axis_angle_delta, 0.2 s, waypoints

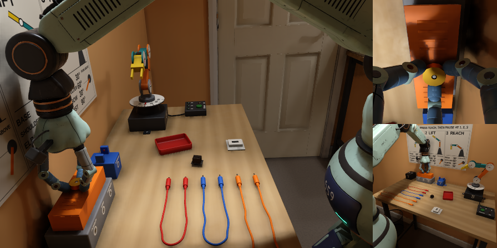R 608 55 102, -1 0 -100, 85 -53 -1, 24, tips 0 -21 146, 16 10 146, -17 9 146. Base. Camera 371 509 433, 3 -90 -43, -100 0 -6

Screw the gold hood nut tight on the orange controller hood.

position: 0.0 0.1 0.0; rotation: 0.20 0.06 0.98 0.3; gripper: 2.9; thumb: 0.0 -0.2 0.0; index: 0.2 0.2 0.0; middle: -0.2 0.2 0.0
base: 0.0 0.0 0.0
